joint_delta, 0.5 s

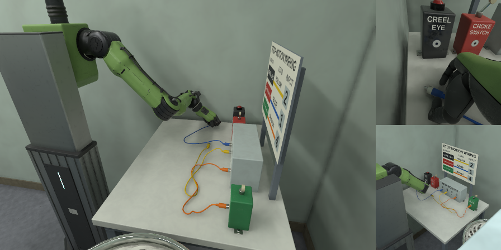R joints -6 44 91 -83 130, 394 -560 867, 39 -18 -90, -43 -90 0, 15, tips 17 26 106, 17 68 108, 6 43 74, -10 41 66. Torso joints 790. Base. Camera -676 -713 1406, 86 25 -45, 26 -96 -2

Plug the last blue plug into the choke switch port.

R500500499501500501t500499500i500500500m500500500r500500500 T496 B500500500
